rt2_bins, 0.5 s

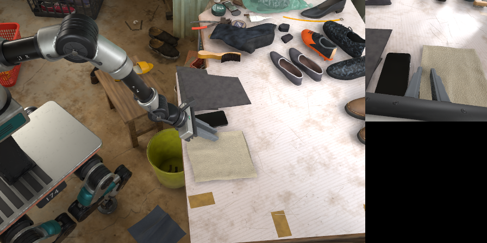R 528 -535 585, 53 -52 -67, -70 -72 0, 22. Camera -86 -900 1652, 44 38 -81, 65 -76 1

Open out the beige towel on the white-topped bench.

0 128 127 128 128 128 128 212
